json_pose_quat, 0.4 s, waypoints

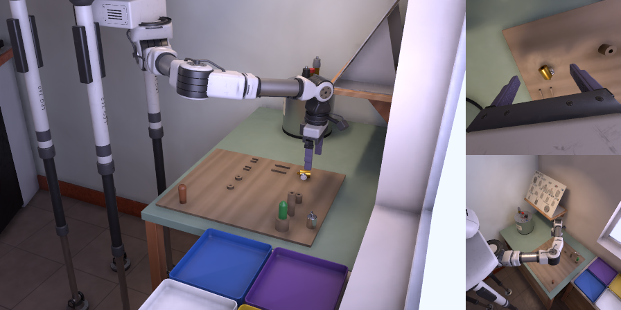R 795 0 82, 0 0 -100, -1 -100 0, 100. Base. Camera 1095 -1257 741, -37 81 -46, 91 41 0
{"arm": {"position": [0.795, 0.000, 0.082], "rotation": [0.002, -1.000, 0.003, 0.000], "gripper": 0.100}, "base": [0.000, 0.000, 0.000]}

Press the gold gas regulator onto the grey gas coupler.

{"arm": {"position": [0.785, -0.005, 0.081], "rotation": [0.014, -0.973, -0.067, -0.220], "gripper": 0.063}}
